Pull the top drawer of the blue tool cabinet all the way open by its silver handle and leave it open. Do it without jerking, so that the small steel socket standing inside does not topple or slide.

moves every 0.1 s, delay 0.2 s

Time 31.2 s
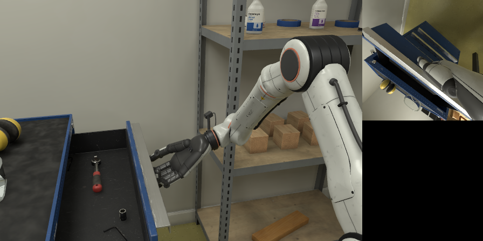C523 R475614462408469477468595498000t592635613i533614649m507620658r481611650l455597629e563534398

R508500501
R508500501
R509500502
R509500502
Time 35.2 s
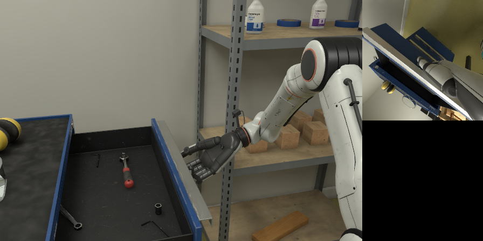C523 R499615468408469477468595498000t592635613i532614649m507620658r481611650l455597629e574535401

R509499501
R508499501
R508500501
R508500500
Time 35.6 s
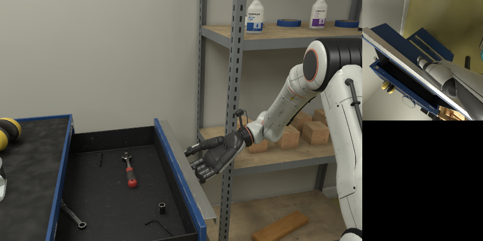C523 R502615468408469477468595498000t592635613i532614649m507620658r481612650l455597629e575536401

R508500501
R508500501i501499499
R508500501
R508499501
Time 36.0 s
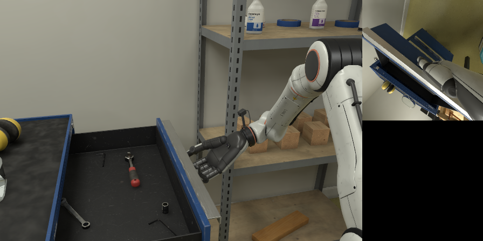C523 R504615469408469476468595498000t592635613i532614649m507620658r481612651l455597629e576536402

R509499501r500499499
R509500501
R508500501
R508500501i499499499
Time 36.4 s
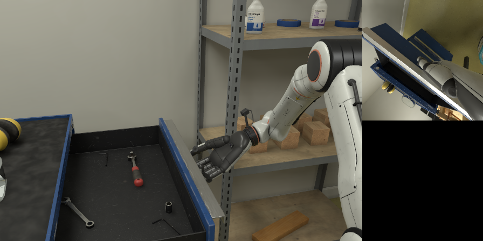C523 R507615470408469477468595498000t592635613i533614649m507620658r481611650l455597629e578536402

R508500501
R508499501
R508499501i500499499
R508500501
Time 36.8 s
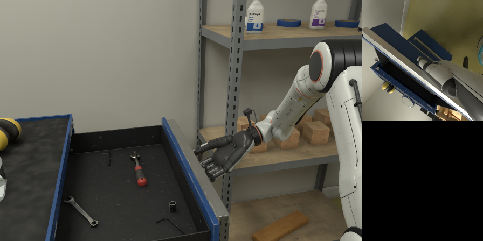C523 R509615470408469477468595498000t592635613i533614649m507620658r481611650l455597629e578536402

R508500501
R508499501r499499500
R508499501
R508499501
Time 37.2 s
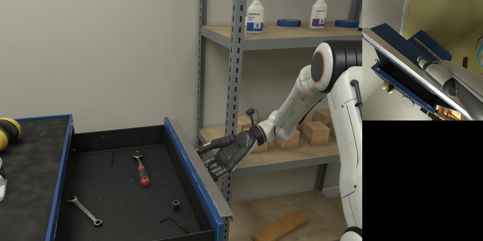C523 R511615471408469477468595498000t592635613i533614649m507620658r481611650l455597629e580537403

R508499501
R508499501
R508499501r501500500
R508499500
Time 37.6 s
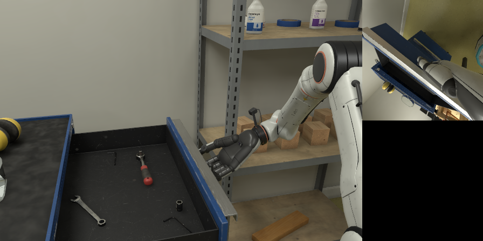C523 R514615471408469476468595498000t592635613i533614649m507620658r480611650l455597629e581537403

R509500501
R511500501
R500499499500500499500
hold
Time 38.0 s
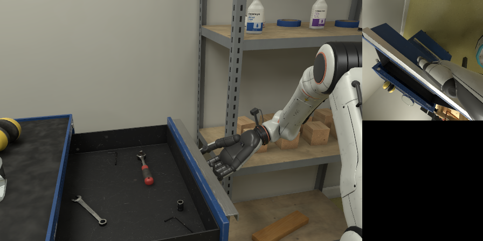C523 R515614471408467477467594497000t592635613i533616650m507620658r481612651l455597629e581538403

Ri500497499r500498499
Rm499500500r500499500
R503500499
hold
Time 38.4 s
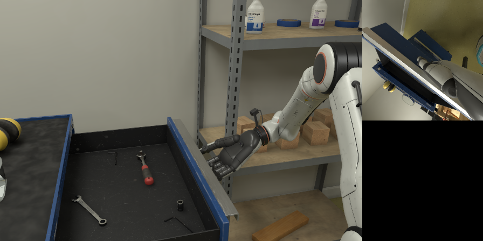C523 R514614471408467477467594497000t592635613i533614649m507619658r481611650l455597629e581538403

R503500500501500498500r500499499
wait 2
R504499500
hold
R504499501r500500499
hold
R505499500
hold
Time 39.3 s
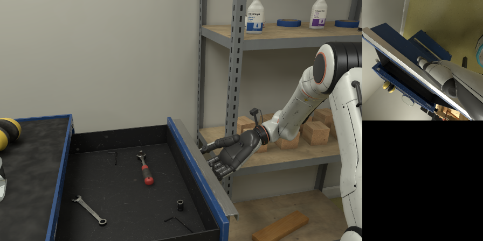C523 R515614472408467477467594497000t592635613i533615649m506619658r481612650l455597629e581538403

R505499500501500498500
hold
R506499501
Ri499497498
R506499501r500498500
R507499501i500496498
hold
R507498501
R508498501i500495498r500497499
hold
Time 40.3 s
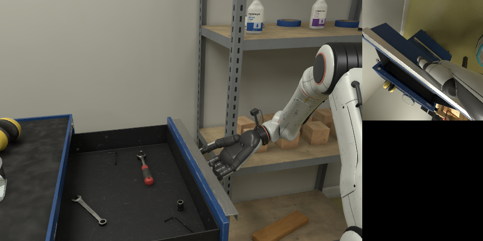C523 R515614472409467477466594497000t592635613i533615649m506619658r481612651l455597629e581538403

R509498502r500497498
Rr500496498
R501499499500500500500i500494497
Ri500493497
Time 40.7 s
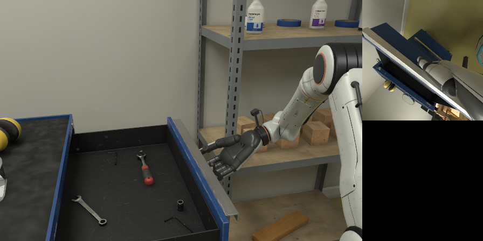C523 R515614472409466477466594497000t592635613i533616650m506619658r481613651l455597629e582538404

hold
hold
R503498500i499496498r500498499
Rm501501501
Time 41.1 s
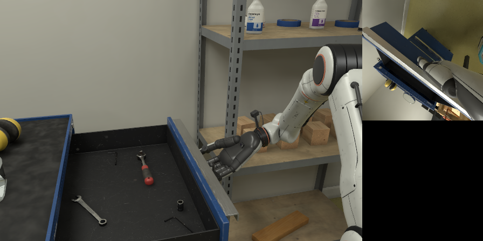C523 R515614472410464477464593496000t592635613i533613648m506619657r481610650l455597629e582539404

hold
Rr500499499
R503498499i500497499
hold
R502500499m500501501
Ri500497499
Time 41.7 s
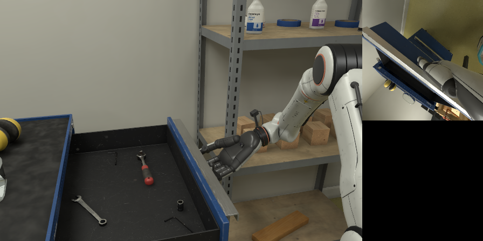C523 R515614471409465477465594496000t592635613i533613648m507619658r481611650l455597629e581539404

R501501498i500498499m500502500r500499500
R500502498m500502500
R500503498
R501503498m500503501r500501500
R501504498i500500499
R501505499
R500505500i500501499m500503501
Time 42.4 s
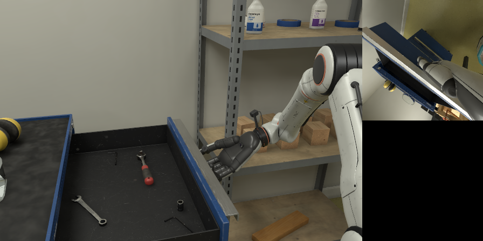C523 R514615471409466477465594497000t592635613i533612649m507618658r481610650l455597629e581539404

R500505500
R500505499i500501499m500503500
R500504499r500501500
R500503498i499501499
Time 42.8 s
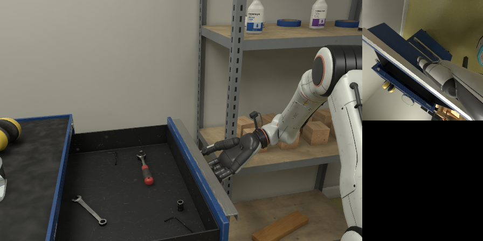C523 R514617472409466476466594497000t592635613i533613649m507619658r481611650l455597629e581540405

R500503498i499501500
R500504498i500501501
R500504499m499500500
R500503499m499499500
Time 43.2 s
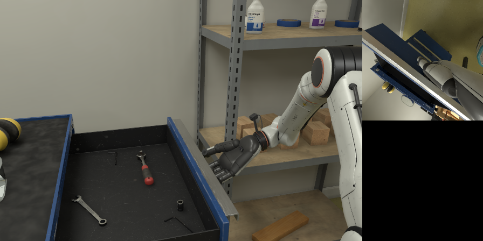C523 R515619471409466477466594497000t592635613i532614648m507621658r481612650l455597629e581541406

R501502499m500498500
R502502500
R503502501
R504502501
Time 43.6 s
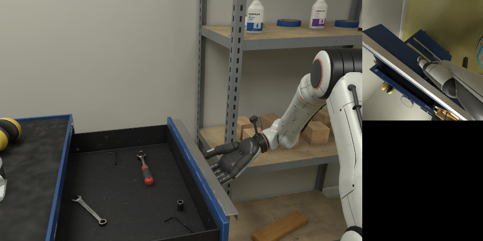C523 R515621471409466477466594497000t592635613i533615649m506621658r481612650l455597629e581542406

R506502500
R507502501
R509502501
R510501501
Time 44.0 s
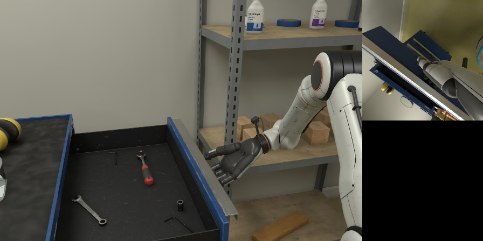C523 R517622472409466477466594497000t592635613i533615649m507620658r481612650l455597629e582543407

R512501501
R512501501
R512501502
R513500503
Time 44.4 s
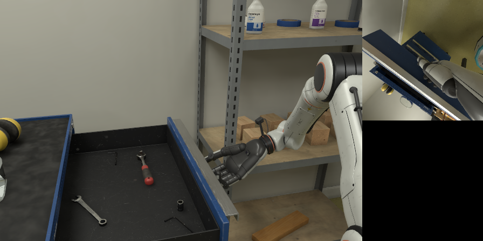C523 R522623473409466477466594497000t592635613i533615649m507620658r481612650l455597629e585544408

R514500503
R514499503
R514499503
R514499503
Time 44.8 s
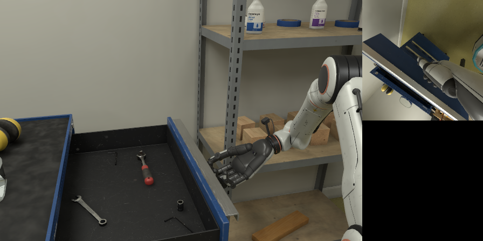C523 R527624475409466477466594497000t592635613i533615649m507620658r481612650l455597629e587546409

R514499503
R514500502
R514500501
R513499501
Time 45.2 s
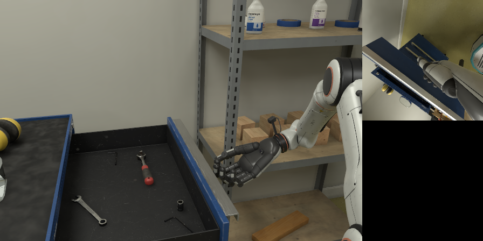C523 R533623476409466477466594497000t592635613i533615649m507620658r481612650l455597629e590547410

R512499502
R512500503
R510499503
R508499502
